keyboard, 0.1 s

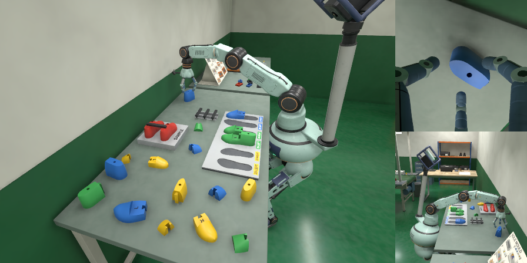R -81 508 1368, -4 100 1, 51 1 86, 72, tips 0 -44 147, 38 22 147, -38 22 146. Base. Camera 598, -1 54 84, 100 1 0

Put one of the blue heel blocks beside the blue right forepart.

> d1 f14
